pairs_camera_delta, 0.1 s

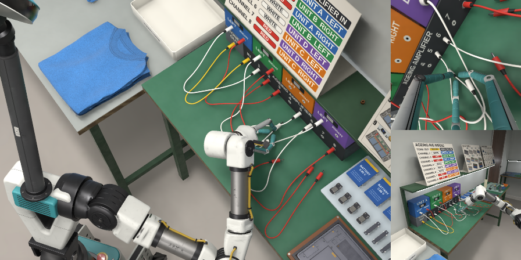R 245 8 2017, 60 -12 79, -46 75 47, 14, tips 0 -14 200, 12 6 200, -11 6 199. Base. Camera 1829, -9 -46 -89

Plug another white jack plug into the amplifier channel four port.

position x=+5 y=-3 z=+11 rotation rx=+0.2 ry=+0.1 rz=-0.1 grip=+1 thumb thumb_x=+0 thumb_y=+0 thumb_z=+0 index index_x=+0 index_y=+0 index_z=+0 middle middle_x=-1 middle_y=+1 middle_z=+0 | base forward=+0 left=+0 turn_left=+0.0
